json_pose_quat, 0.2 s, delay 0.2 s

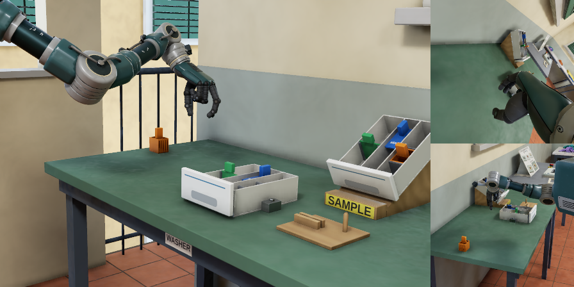R 643 -41 167, -1 -6 -100, 78 -63 3, 45, tips 15 17 124, 24 77 125, 7 77 126, -10 40 66, -21 39 60. Base. Camera 280 -1535 395, 26 95 -20, 97 -26 2
{"arm": {"position": [0.643, -0.041, 0.167], "rotation": [0.023, 0.901, 0.432, -0.018], "gripper": 0.045, "thumb": [0.015, 0.017, 0.124], "index": [0.024, 0.077, 0.125], "middle": [0.007, 0.077, 0.126], "ring": [-0.010, 0.040, 0.066], "little": [-0.021, 0.039, 0.060]}, "base": [0.000, 0.000, 0.000]}

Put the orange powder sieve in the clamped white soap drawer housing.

{"arm": {"position": [0.634, -0.010, 0.168], "rotation": [0.028, 0.823, 0.567, -0.019], "gripper": 0.046}}
